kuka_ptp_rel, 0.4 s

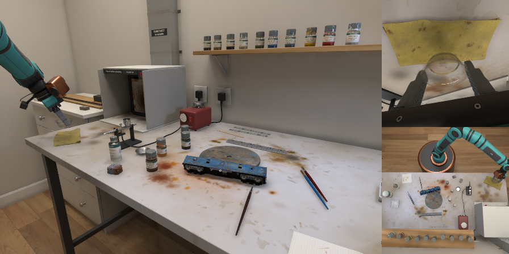R joints -16 19 90 -27 66 86, 854 132 75, 21 -37 -91, 86 51 0, 64. Camera -163 -304 332, 95 -9 -29, -11 -99 -2

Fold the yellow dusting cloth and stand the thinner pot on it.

PTP_REL {A1 0.03, A2 0.60, A3 0.60, A4 -0.28, A5 -0.80, A6 1.00}
GRIP(62.4)
